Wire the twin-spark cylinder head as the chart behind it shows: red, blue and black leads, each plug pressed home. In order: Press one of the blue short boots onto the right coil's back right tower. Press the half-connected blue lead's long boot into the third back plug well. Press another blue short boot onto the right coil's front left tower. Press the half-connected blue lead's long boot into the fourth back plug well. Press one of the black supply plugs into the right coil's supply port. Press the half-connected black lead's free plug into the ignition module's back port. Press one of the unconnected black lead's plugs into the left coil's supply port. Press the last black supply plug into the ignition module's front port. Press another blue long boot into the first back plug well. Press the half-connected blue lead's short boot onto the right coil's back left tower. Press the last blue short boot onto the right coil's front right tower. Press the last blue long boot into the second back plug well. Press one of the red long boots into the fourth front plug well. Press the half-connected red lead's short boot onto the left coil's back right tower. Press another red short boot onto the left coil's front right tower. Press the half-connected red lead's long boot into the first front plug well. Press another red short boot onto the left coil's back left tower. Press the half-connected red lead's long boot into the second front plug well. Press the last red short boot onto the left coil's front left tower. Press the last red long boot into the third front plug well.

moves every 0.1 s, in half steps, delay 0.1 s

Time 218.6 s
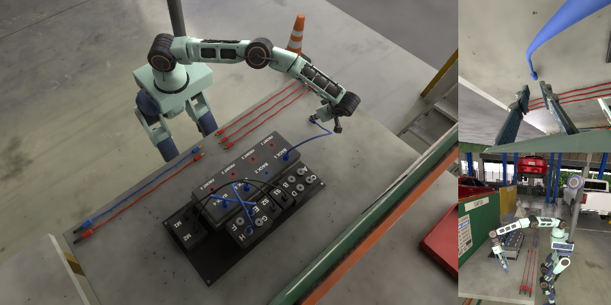C560 R593769453490588547413515453028e525685453

hold
R498506501
R499512503497500499500
R499520506496500498500
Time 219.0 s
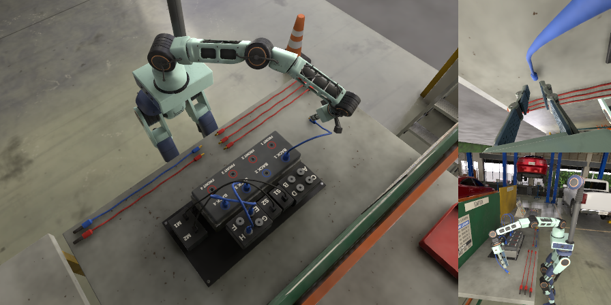C560 R593769453490588547413515453028e525685453

R500524507496502498500
R497528507497502499500
R497528507497500499500
R499524506
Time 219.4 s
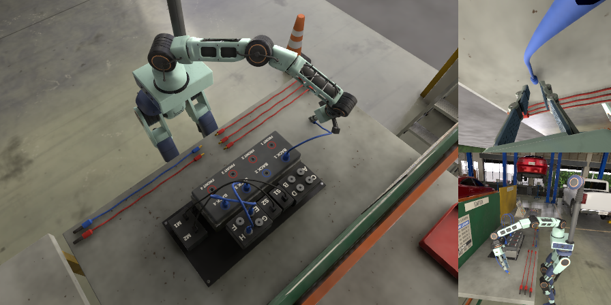C560 R593775455491589545413515453028e525685455

R500520504
R500516504
R501510502
R501504502
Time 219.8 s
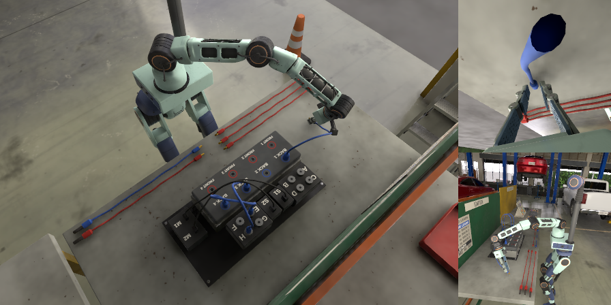C560 R593780456491589544413515453028e526686456

hold
hold
R498500501500500500479
hold
hold
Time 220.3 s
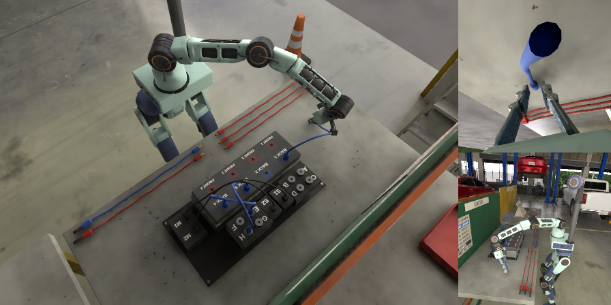C560 R593780456491589544413515453028e526687456

hold
hold
hold
hold
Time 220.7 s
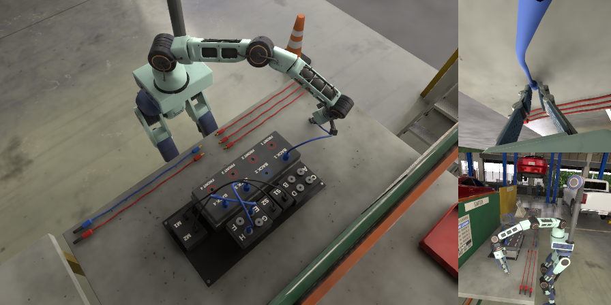C560 R593780456491589544413515453017e526686456

hold
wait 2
R500490500497500499500e500490514
R500478500494500499500
R501462502492500498500
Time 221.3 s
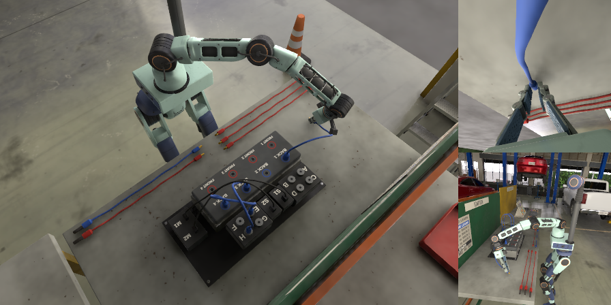C560 R593779456492590543413515452016e526686457

R500452500489498497500
R499436498486498497500
R499426498483500496500
R500420496481500496500
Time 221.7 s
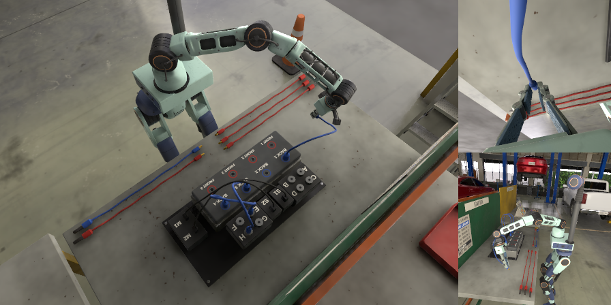C560 R593767456494594535414513451016e524675463

R500424493481500496500
R503424489478502495500e477450543
R503426486477504493500e475456544
R504426483476504492500e473456540
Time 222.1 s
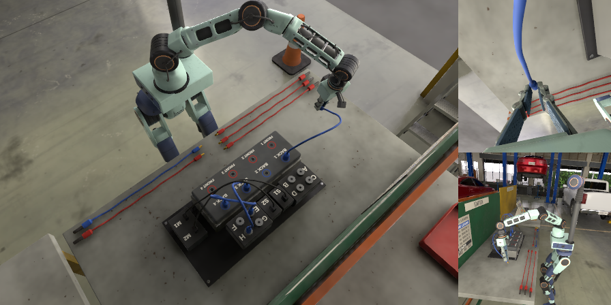C560 R593751454498598520414509450016e519662472

R503430479476504492500e476460536
R504432476474508493500
R505436474474510493500
R506438468474510493500
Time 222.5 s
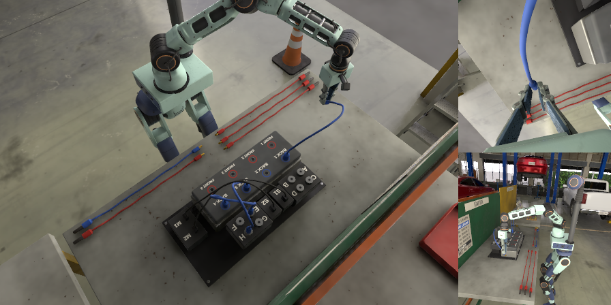C560 R594736449505600501412505453016e513653481

R506440461474510493500
R506446456474512493500
R502452454475514494500
R502456450478516495500
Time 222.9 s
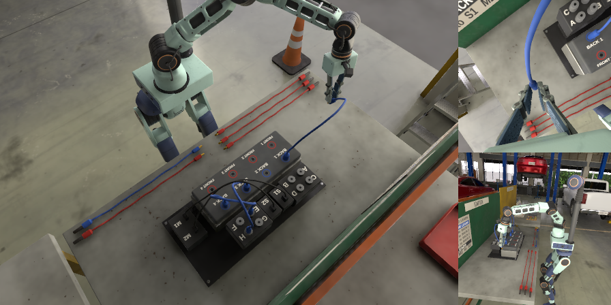C560 R595725441510598484409502459016e509649486

R500460443481516496500
R499464437483516496500
R495466435485518498500
R491470433487518499500
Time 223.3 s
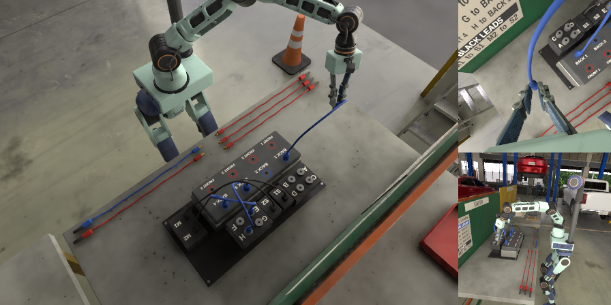C560 R595716427509594467404500472016e509649486

R487476430489520497500e513512483
R483480431492520498500e512514478
R481484432493522500500e513512471
R475486430496522500500e512510467
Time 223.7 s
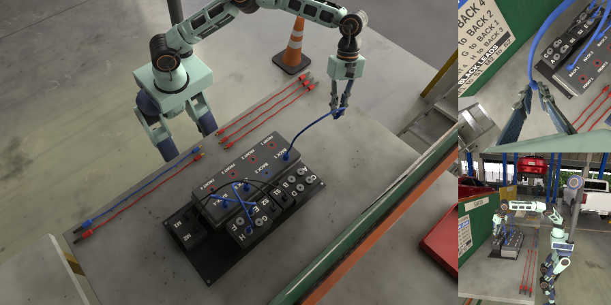C560 R592711412505591459401499487016e512651481

R471490426497524499500e511510465
R465496430497524499500e510512463
R466498434497524499500e507512462
R464498435497526499500e508512460
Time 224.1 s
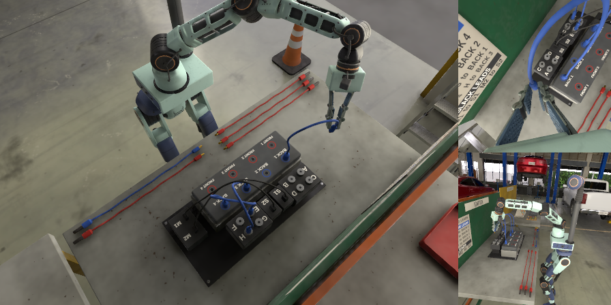C560 R587709398498590457400499503016e514654473

R463498433498526501500e509512457
R461502434498526501500e510514456
R460504436498526501500
R457506439498526501500
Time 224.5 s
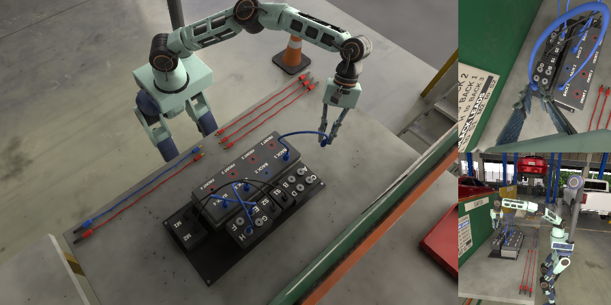C560 R578709382488590458403499525016e516656464

R456508440497526499500
R456510440497524499500
R454512441497524502500
R454514441497524502500
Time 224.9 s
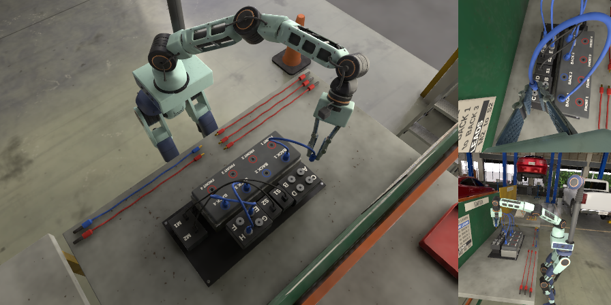C560 R569710370481589459409500541016e516659455

R455516443497524502500
R453514444495522503500
R453516447495518503500
R471510469497510502500
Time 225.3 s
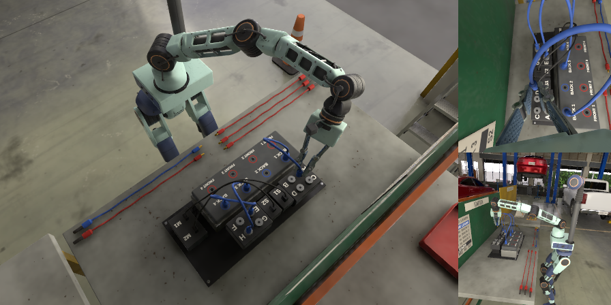C560 R558714356471587461419499558016e516663445

R489502490498504501500
hold
hold
hold
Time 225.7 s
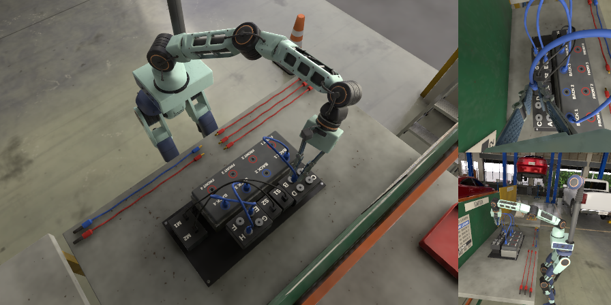C560 R556715353470587461421500561016e516664443

hold
R493504493498502501500
R485508483498506501500
R477514474497510502500
R469518470495510503500
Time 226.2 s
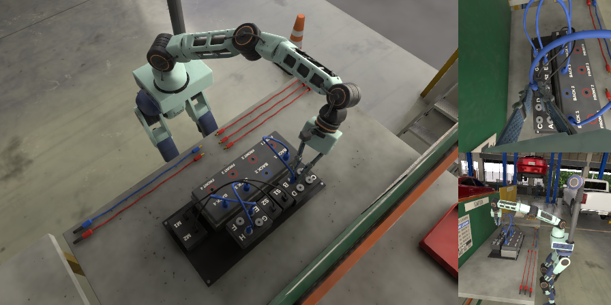C560 R554716352468586461422500563016e516665442

R465522467493512504500e505522490
R467526466493512504500
R469530465494510506500
R470530467496508505500
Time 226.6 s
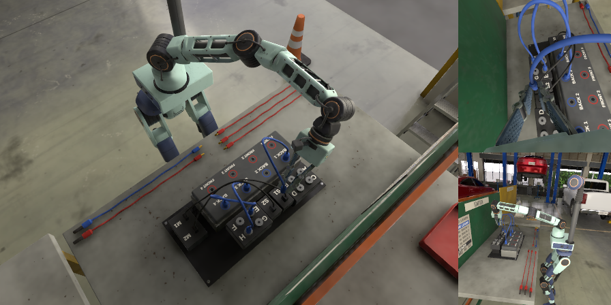C560 R547721344462584461428500569016e516669439

R470530467495508503500
R471532469495508503500
R472536470498508504500
R471540473498508504500
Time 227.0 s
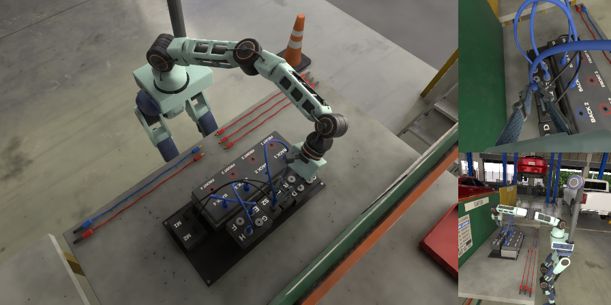C560 R540728337457581460433500574016e516674435

R474542476497506502500
R477540479497504502500
R482538483497502502500
R484536486498502501500
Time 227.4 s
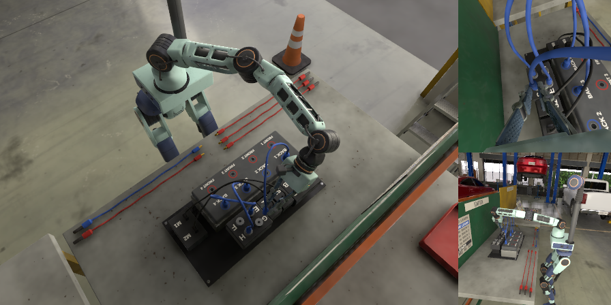C560 R534737332453579461436500577016e516679431

R489530490
R493526493
R495520496
R496514498
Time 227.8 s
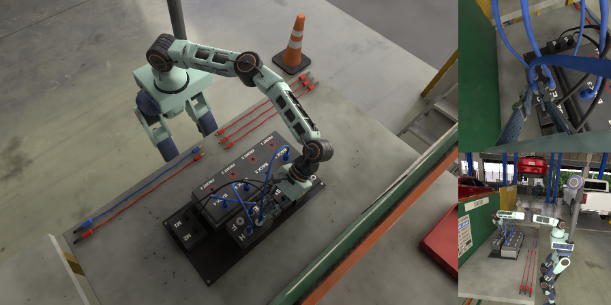C560 R532744329452579461437501578016e517682430

hold
hold
hold
R501500502
R501504502499500503500
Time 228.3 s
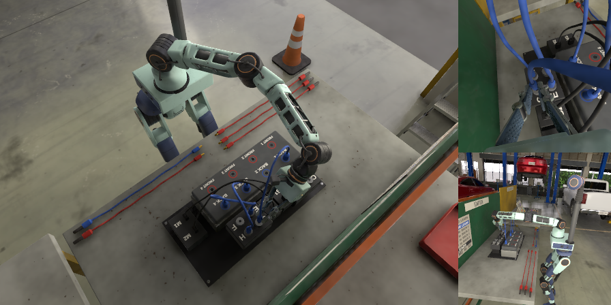C560 R531746329452579461437501578016e517683430

R500506500
R499506498
R500506500
R501508502
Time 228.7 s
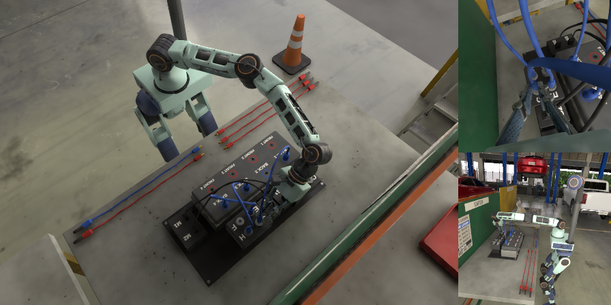C560 R531747329451578461437500578016e517684430

R500508500
R500508500
R500508500
R500512500
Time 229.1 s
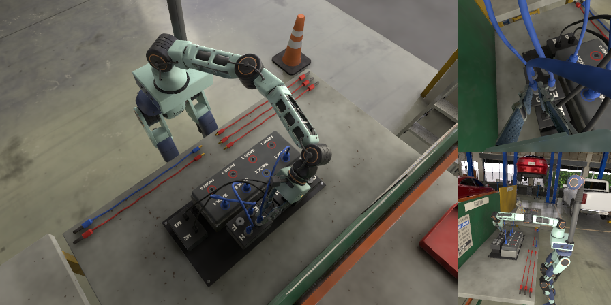C560 R531748329452578461437500578016e517684430

R500510500
R500512500
R499516498
R499518498
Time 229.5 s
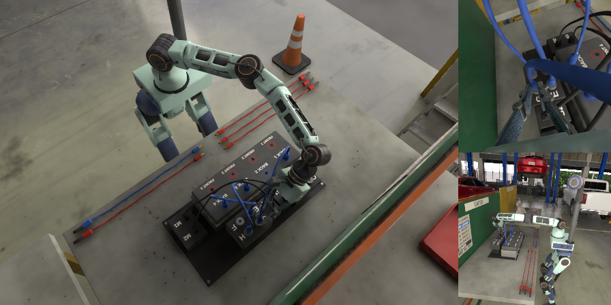C560 R531749329451578460437500578016e517685430

R498516501
R498518501
R497522499
R497524499
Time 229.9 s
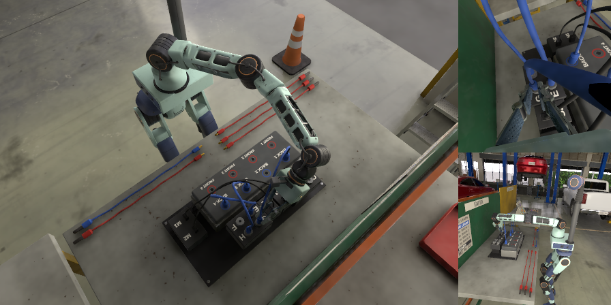C560 R531751329451578460437501578016e518686431

R497528499
R497528499e503518498
R499526498502502499500e502518499
R499530498
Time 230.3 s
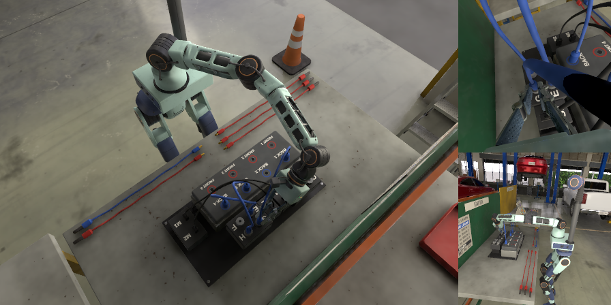C560 R531752329451577460437501578016e518687431

R499534498
R499538498
R501504497503500498500
hold
